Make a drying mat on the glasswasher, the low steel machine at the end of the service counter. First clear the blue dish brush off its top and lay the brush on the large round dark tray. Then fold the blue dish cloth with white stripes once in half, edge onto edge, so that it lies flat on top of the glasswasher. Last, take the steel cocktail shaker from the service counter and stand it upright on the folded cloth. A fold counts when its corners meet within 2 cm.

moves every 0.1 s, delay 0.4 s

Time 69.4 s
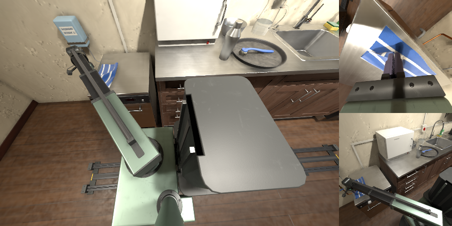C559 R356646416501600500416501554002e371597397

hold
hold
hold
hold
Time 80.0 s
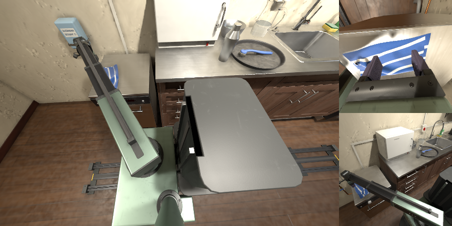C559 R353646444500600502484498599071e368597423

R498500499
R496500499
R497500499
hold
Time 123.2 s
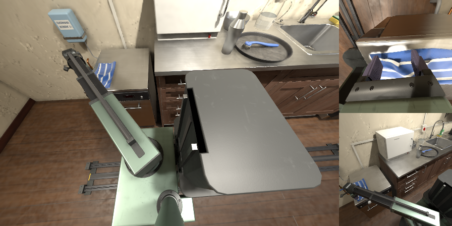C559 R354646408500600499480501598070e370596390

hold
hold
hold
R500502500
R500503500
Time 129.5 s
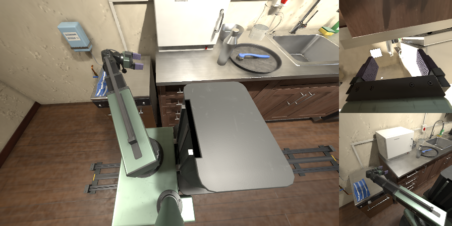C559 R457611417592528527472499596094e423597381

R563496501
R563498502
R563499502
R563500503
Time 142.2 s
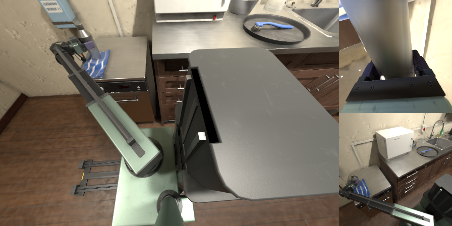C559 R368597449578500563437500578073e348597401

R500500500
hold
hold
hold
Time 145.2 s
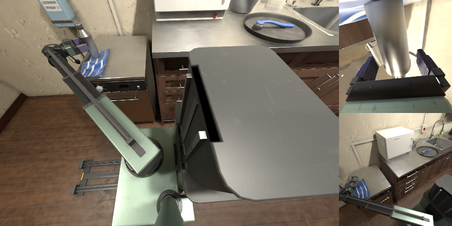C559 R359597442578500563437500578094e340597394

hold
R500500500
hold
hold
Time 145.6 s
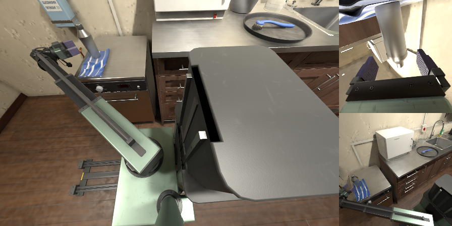C559 R349597433578500563437500578094e330597387

hold
hold
hold
hold
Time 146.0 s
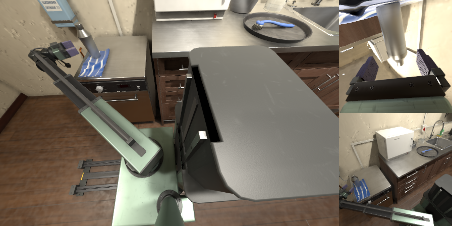C559 R348597433578500563437500578094e330597386

hold
hold
hold
hold
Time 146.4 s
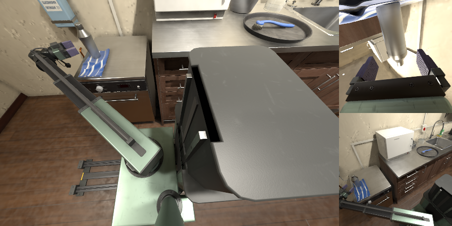C559 R348597433578500563437500578094e330597386

done
